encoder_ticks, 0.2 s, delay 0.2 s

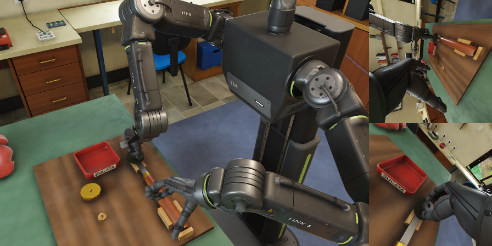R joints 116 1 -139 101 106 -78 168, 454 -99 60, 0 0 -100, 6 -100 0, 23, tips 13 23 105, 20 58 105, 5 58 105, -8 34 56, -18 33 50. L joints 40 63 -30 116 90 -60 -71, 515 219 178, 64 -6 -76, 9 100 0, 81, tips 13 10 103, 18 -89 104, 3 -90 105, -11 -90 102, -24 -88 86. Torso joints 742. Base. Camera 684 566 723, -41 -67 -62, -86 51 1
3373,2060,470,3195,3257,1158,3954,23,13,23,105,20,58,105,5,58,105,-8,34,56,-18,33,50,2502,2764,1712,3372,3076,1365,1240,81,13,10,103,18,-89,104,3,-90,105,-11,-90,102,-24,-88,86,742,0,0,2048

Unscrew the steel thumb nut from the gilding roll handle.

3427,2106,445,3380,2959,1275,3796,6,13,35,101,19,50,103,5,51,103,-8,34,52,-17,33,47,2505,2762,1711,3372,3074,1362,1244,81,13,10,103,18,-89,104,3,-90,105,-11,-90,102,-24,-88,86,741,0,0,2048
